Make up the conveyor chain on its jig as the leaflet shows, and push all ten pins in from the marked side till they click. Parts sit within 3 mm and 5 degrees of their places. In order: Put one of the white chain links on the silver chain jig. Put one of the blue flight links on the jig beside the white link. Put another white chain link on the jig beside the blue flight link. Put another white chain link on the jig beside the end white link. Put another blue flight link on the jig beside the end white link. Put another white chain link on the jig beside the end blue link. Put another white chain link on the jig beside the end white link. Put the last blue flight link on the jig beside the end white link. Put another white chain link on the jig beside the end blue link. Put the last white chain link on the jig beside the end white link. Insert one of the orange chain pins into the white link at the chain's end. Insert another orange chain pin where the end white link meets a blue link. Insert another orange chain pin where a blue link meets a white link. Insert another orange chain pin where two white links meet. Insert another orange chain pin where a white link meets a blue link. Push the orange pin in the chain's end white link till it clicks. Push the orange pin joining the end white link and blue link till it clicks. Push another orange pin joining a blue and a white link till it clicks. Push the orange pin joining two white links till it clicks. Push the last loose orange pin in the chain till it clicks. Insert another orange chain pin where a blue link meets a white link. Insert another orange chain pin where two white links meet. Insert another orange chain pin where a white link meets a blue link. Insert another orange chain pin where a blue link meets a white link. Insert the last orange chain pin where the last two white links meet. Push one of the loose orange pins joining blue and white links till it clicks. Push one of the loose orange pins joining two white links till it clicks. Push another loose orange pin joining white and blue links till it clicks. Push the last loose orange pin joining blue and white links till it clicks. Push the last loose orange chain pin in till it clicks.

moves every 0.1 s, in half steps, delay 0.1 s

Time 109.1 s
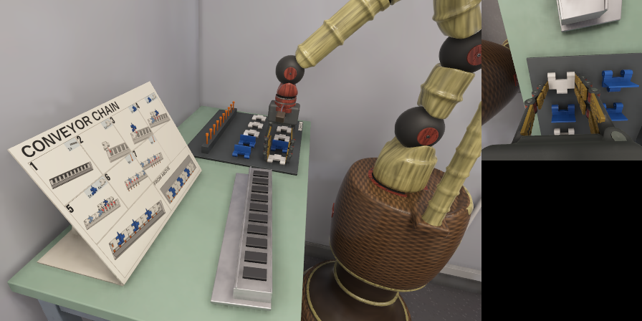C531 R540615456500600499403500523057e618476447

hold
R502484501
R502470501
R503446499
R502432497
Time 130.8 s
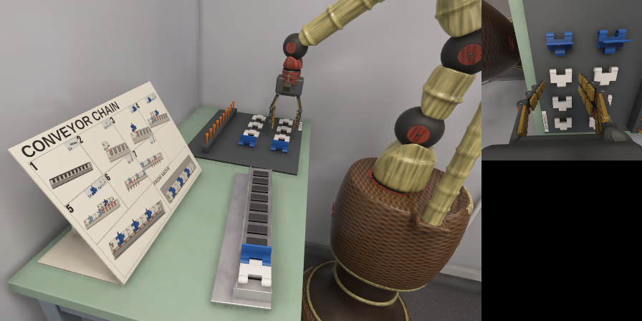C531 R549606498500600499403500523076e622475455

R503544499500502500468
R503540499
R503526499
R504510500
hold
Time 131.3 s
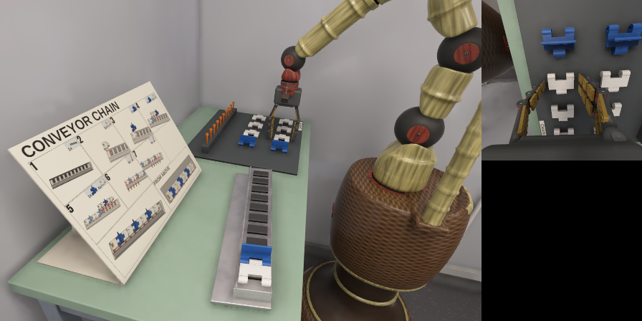C531 R549614498500600499403501524076e618477457

R502496501
hold
hold
hold
hold
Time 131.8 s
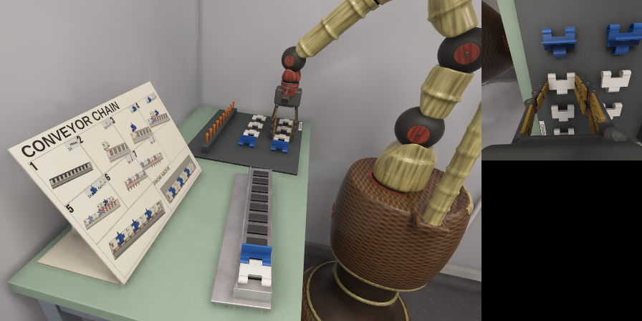C531 R549614498500600499403500524057e618477458

R502486501
R502468501
R501442498
R501428494
R496432479500498500500
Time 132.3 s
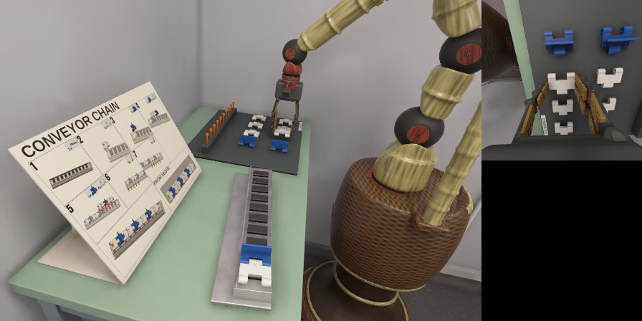C531 R549607498500600499403500524057e621476456

R493452461499498497500
R485474435
R480488413498498496500
R477494391498496496500
R473494377498496496500
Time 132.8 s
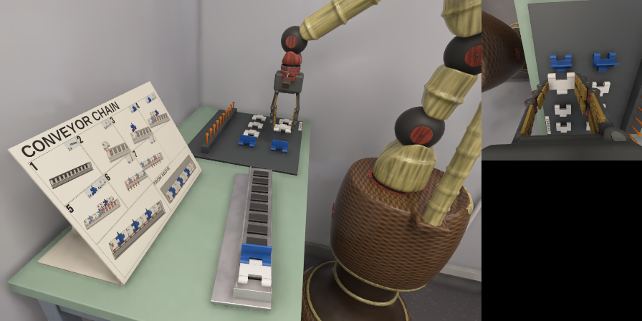C531 R545598483502600500403502523057e626473450

R473494370498496496500
R473494370496496495500
R471494369496496495500
R470492368496496495500
R470492368495496497500
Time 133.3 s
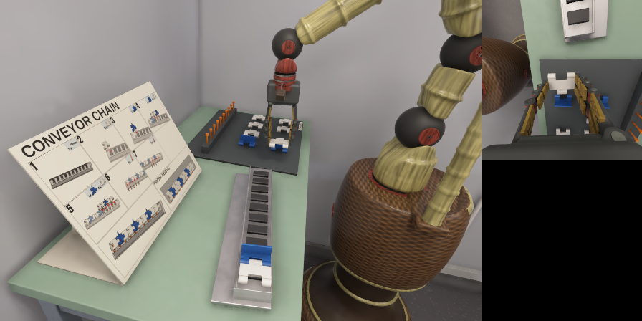C531 R538597449507600501402506519057e623473445

R471494369493496496500
R471494369494498494500
R470492368496498495500
R468492367496496495500
R468492367496496495500
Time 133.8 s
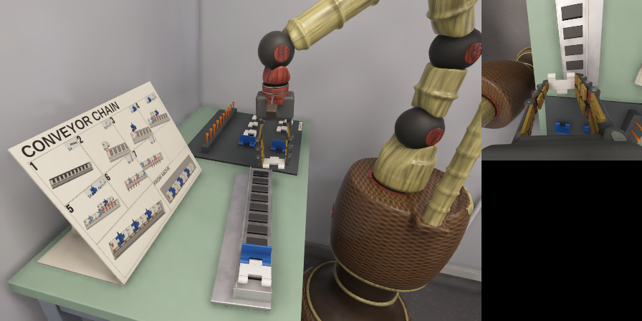C531 R529596415511599500402511516057e612475438

R469494369496496495500
R470494370
R470492370495498497500
R471492369496496495500
R473496374496496495500
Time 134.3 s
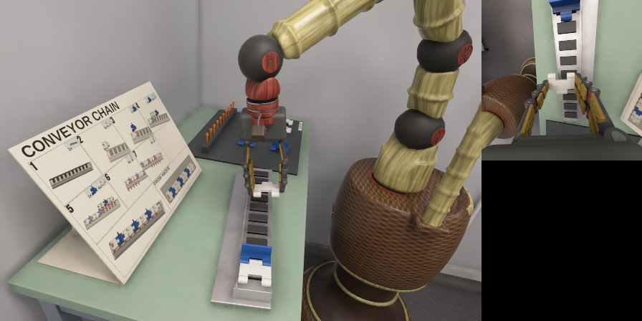C531 R521594381515599499402515513057e598481424

R475500387498498496500
R482508410497498498500
R486516433
R491524460
R496528479498500499500
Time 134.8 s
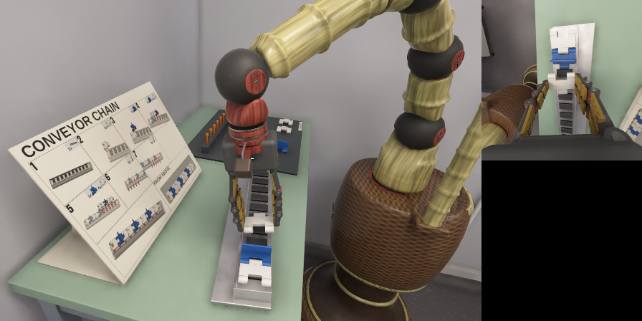C531 R515597357518598499402518510057e587490411

R500524493498500499500
R500514500
R501504503
hold
hold
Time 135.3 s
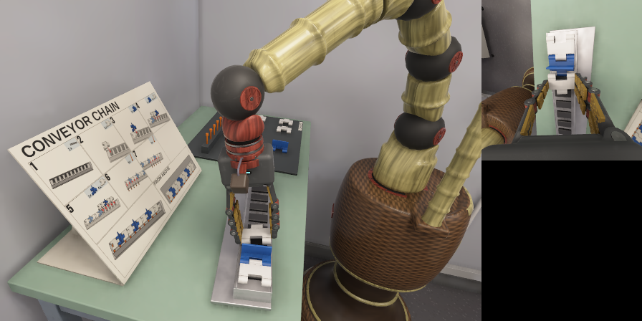C531 R515602355519598498402519510057e584493408

hold
R502502501
R502506501
R504506500
R506500501
R508498502
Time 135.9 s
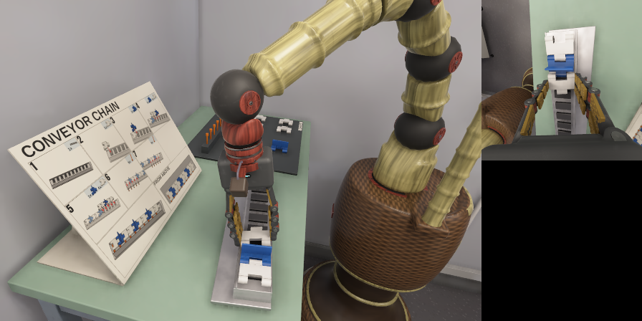C531 R515603355519598498402519510057e584493408

R508496502499500502500
R507498500500500507500
R507498500502500513500
R507500500501500517500
R506500501500500516500
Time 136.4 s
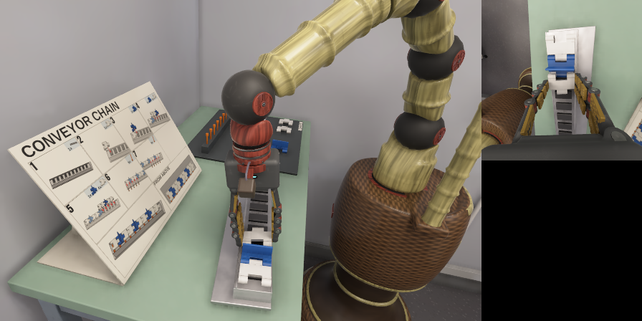C531 R516604355513599498401513510057e587491409

R506502501501500514500
R503502502502500513500
R503504502503500511500
R504504500500500507500
R502502501
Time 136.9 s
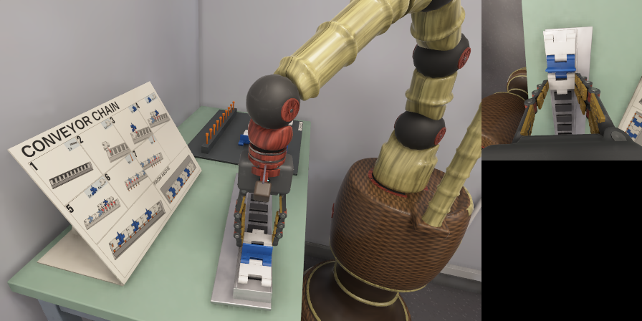C531 R516605355501600500401501510057e592489410

R499500502
hold
R499500502
hold
R502500501502500501519
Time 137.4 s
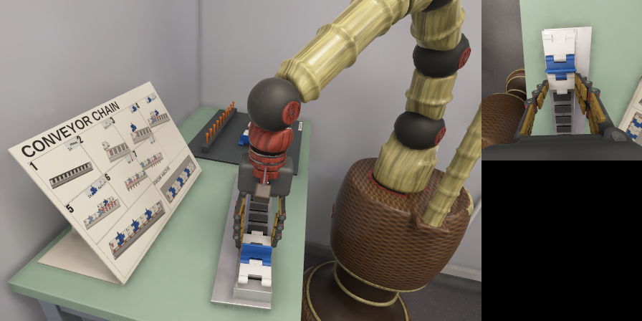C531 R516606355500600499401500510057e592489410

hold
R502500501500500500500
hold
hold
hold
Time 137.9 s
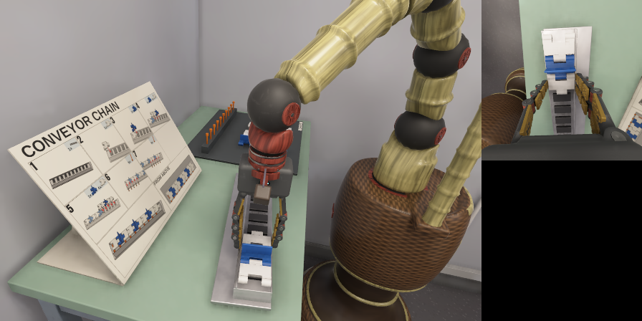C531 R516607355500600500401500510066e592489409

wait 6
R503496502
hold
hold
hold
R503482502
R503466502
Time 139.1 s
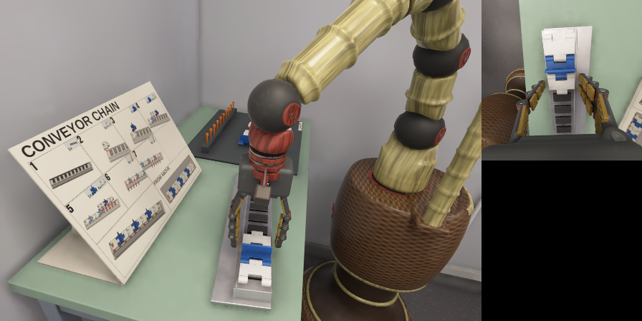C531 R516607355500600500401500510076e592489409

R503444507
R504436512
R502444527
R504464544
R503486569500502500500
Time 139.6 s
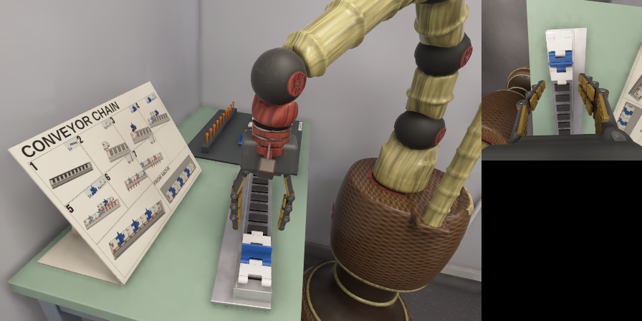C531 R516594359500600499401500510076e597484415

R504496591
R504500614500504500500
R505500629
R506500634503504499500
R506502634503504499500
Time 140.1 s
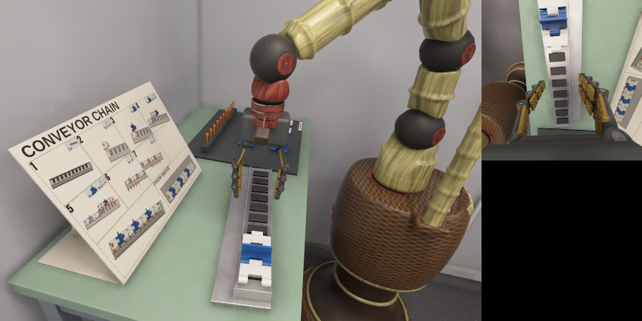C531 R516594382500600498401500513076e602480425

R506502634502504501500
R506502634
R505500636503502499500
R505498636503504499500
R507500637
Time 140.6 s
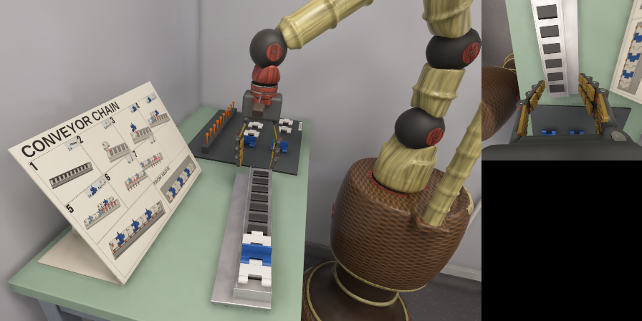C531 R517595417500600498401500515076e608477437

R507500637502504501500
R507500637
R505502636504504500500
R505502636
R505502636503504499500
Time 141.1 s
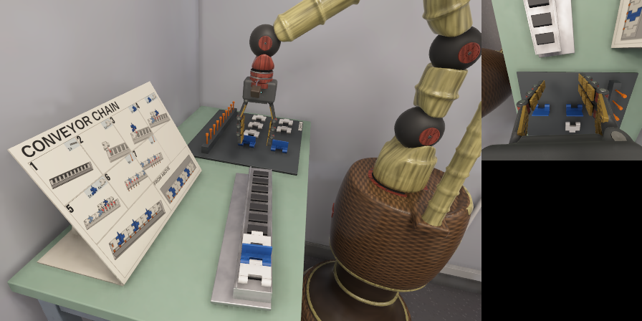C531 R519596451499600498402500519076e611476446

R504500638503504499500
R505502636
R505502631504502500500
R506502622503504499500
R503504604
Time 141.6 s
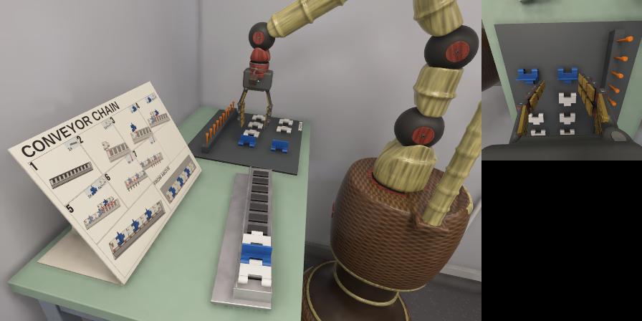C531 R520597486500600498402500521076e607478456

R501508584
R501516557
R503522534503502502500
R502522515
R502512504
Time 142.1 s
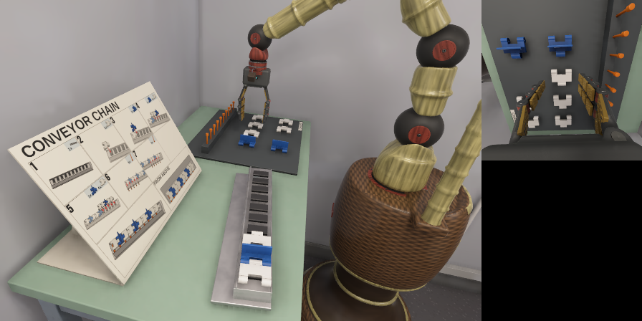C531 R520601505500600498403500523076e602481464

R500504500
hold
hold
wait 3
R501498498
hold
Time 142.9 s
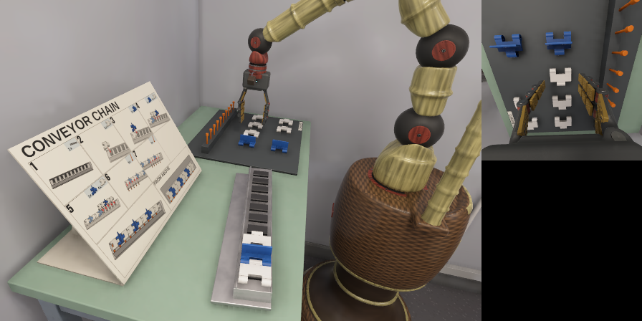C531 R520603505499600499403500524076e601481464

hold
R503496499
hold
R503498499
R503506499
R504518500
R505536499
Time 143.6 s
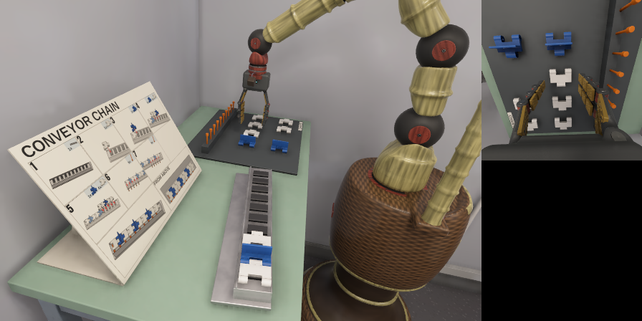C531 R520604505499600499403500524076e601481464

R504546500500500500468
R504540500
R504526500
R504512500
hold
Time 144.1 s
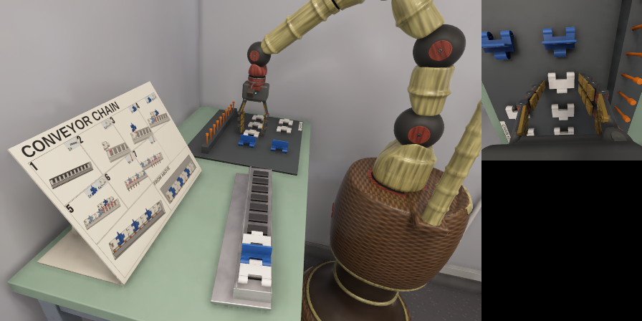C531 R520614505500600499403500524076e597484466

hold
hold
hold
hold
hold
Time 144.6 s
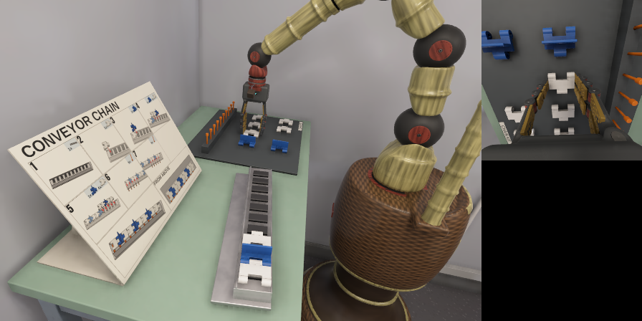C531 R520614505499600499403500524057e597484466

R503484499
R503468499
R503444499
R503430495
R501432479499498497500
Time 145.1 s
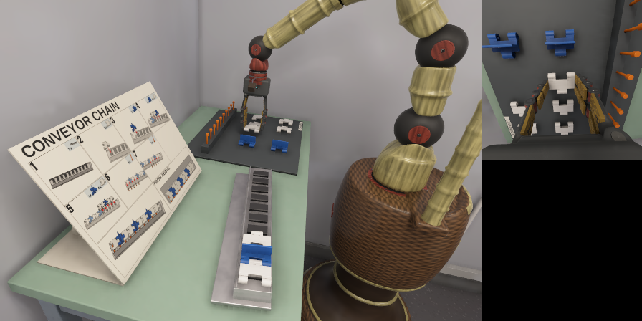C531 R521607505499600499403499524057e600482465

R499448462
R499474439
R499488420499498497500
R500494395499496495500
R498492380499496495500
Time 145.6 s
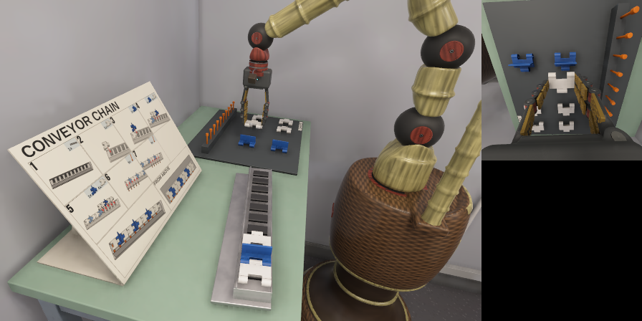C531 R520598491502600500402502522058e605479458

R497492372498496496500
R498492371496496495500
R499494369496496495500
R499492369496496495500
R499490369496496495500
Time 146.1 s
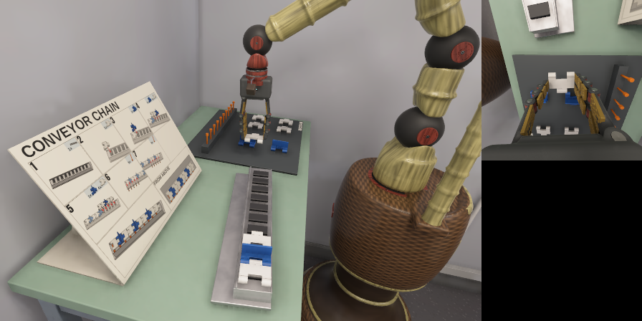C531 R519597457506600500402506519057e606477448

R497490368496496495500
R497492368496498495500
R497492365496498495500
R497492368496496495500
R499494369497496493500
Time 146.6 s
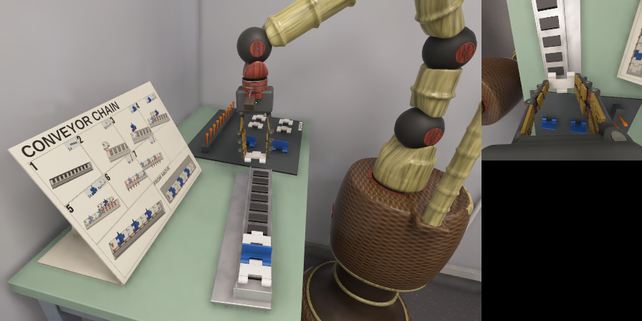C531 R518595423511599499402511516057e603478439

R499494369494496494500
R496494370496496495500
R496492370496496495500
R498492371496498495500
R498494380496498495500
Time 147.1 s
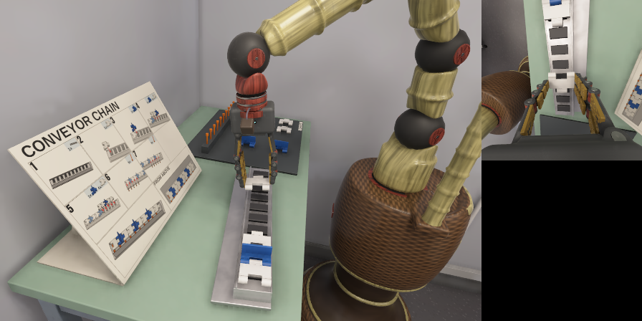C531 R517594389516599499402516512057e596482427

R498498394496498495500
R498508417
R498518438497498498500
R499526462
R500528481
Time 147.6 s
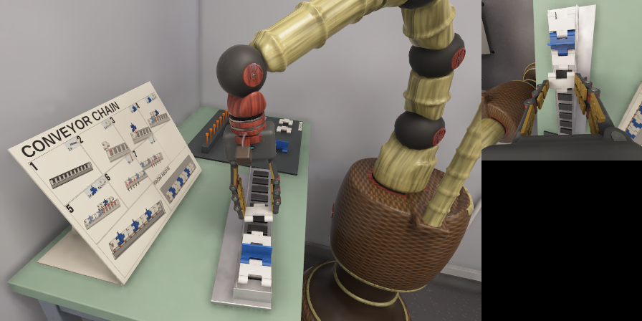C531 R516597366519598498402519509057e588488415

R501522494
R503512499
hold
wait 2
R502498501
R501502503503498499500
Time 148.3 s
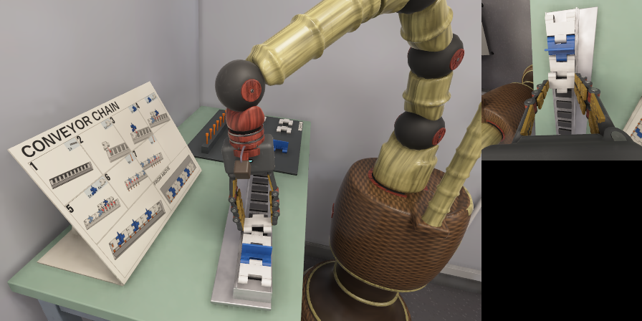C531 R516601364519598497402519509057e586490413

R501504503
R502504504
R505506503502500501500
R508506502
R510506503502500504500
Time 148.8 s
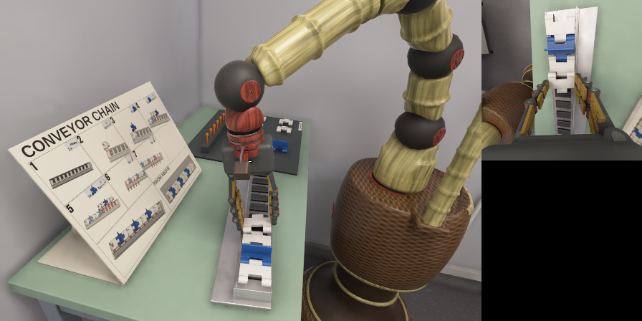C531 R516602364519598498402519509057e586490413

R510508503502498508500
R510508503503498514500
R510510503503500514500
R510512503503500514500
R508514502503500514500
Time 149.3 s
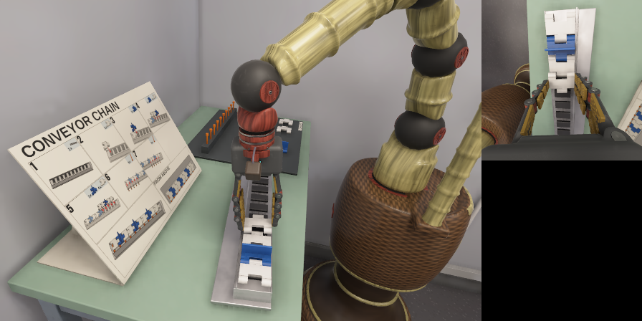C531 R516602364508600499401508509057e592487414

R508516502504500512500
R507518504
R505520503503500502500
R502522504
R502498501500500500500
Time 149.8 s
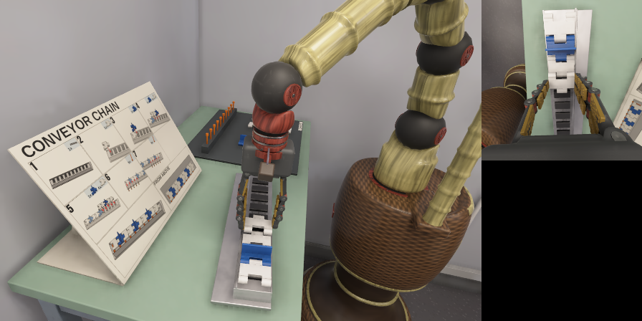C531 R517602364499600499400499509057e596485415

hold
R502498501
hold
hold
hold
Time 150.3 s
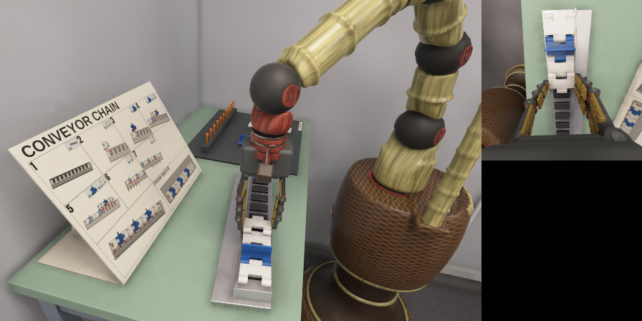C531 R517602364500600500400500509057e596485415

R502490501
R502488501
R501486503499500495500
R501488503500500488500
R498490503500500481500
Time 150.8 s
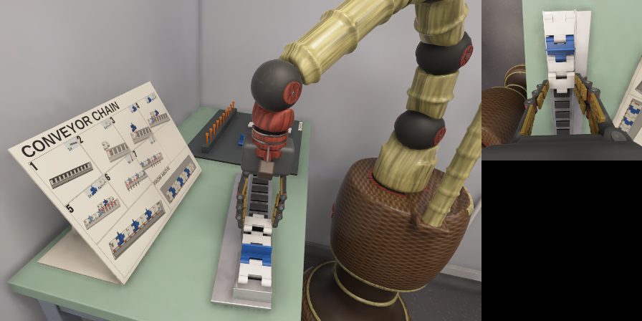C531 R517601364500600499400500509057e596485415

R498496503501500475500
R498498503500500477500
R500498504499500483500
hold
hold
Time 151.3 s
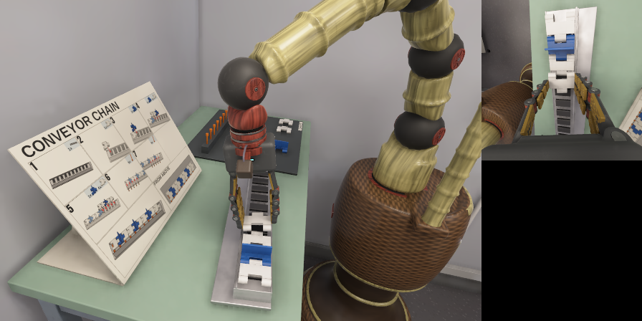C531 R516600365518598499402518509057e587490413

hold
hold
hold
hold
hold
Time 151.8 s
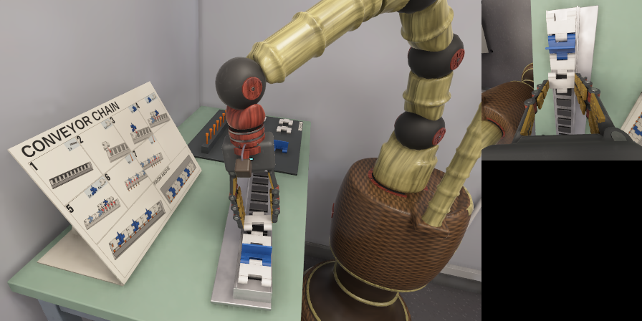C531 R516600365519598499402519509057e587490413

hold
R503498502
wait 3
R502498501
R500502500
R500504500
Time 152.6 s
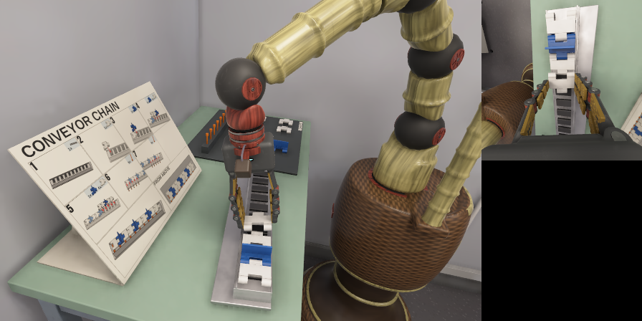C531 R516601365519598499402519509057e586490413

R502504501
R506500501
R508498502
R509498501500502504500
R507500500501500510500
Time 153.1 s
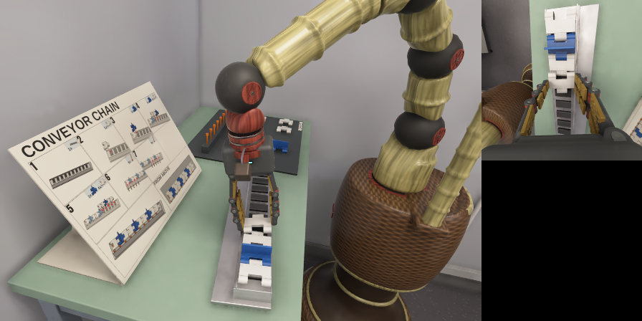C531 R516602365519598499402519509057e586490413

R506500501502500515500
R506498501501500517500
R504500500501500517500
R504502500502500515500
R504504500502500513500
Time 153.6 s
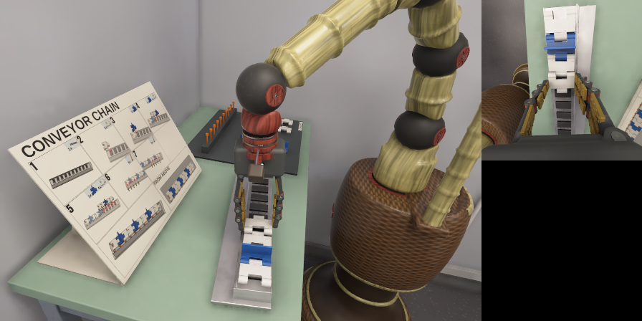C531 R517603365507600500401507509057e592487414

R503502502501500510500
R503502502
R502500501
R500500500
R499500502
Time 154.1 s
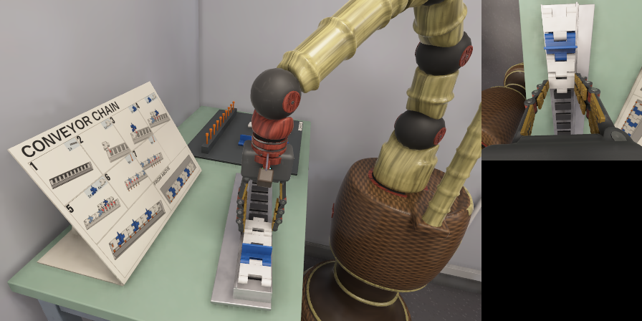C531 R517605365500600501400500509057e595486414

hold
R501500503
R502500501499500502519
hold
hold
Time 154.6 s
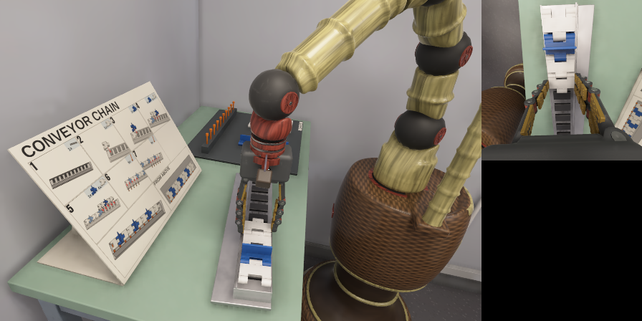C531 R517605365500600501400500509057e595486414

R502500501502500501500
hold
R503496502
hold
hold
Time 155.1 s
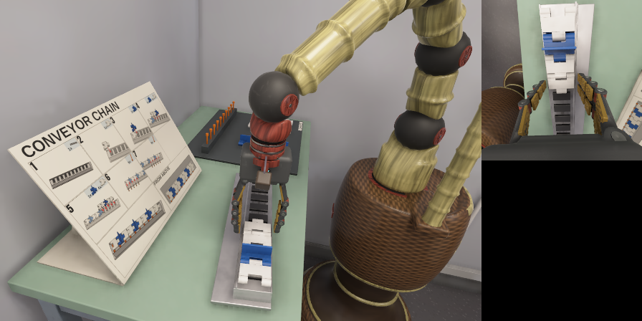C531 R517606365500600501400500509076e595486414

hold
hold
R502486501
R502470501
R502450504
R505440510
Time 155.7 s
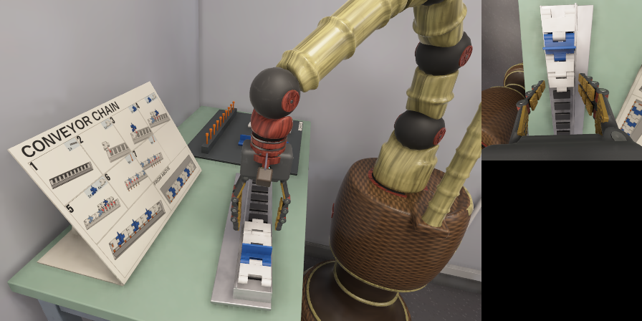C531 R517603365500600501400500509076e595485415

R509448524
R512466542500502500500
R517486566
R521496585500502500500
R527500603500504500500
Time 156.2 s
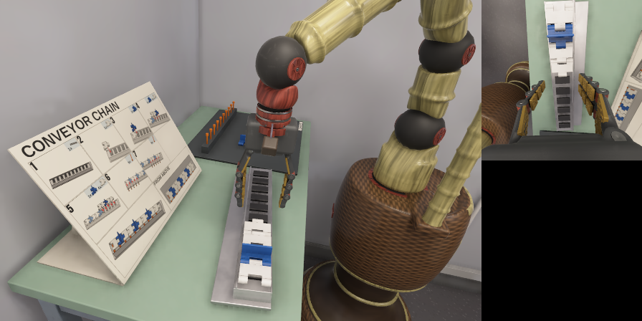C531 R519593373499600501401499510076e602481421

R529498615
R531500623500504500500
R530504625501504498500
R530504625501504498500
R532504626503504499500
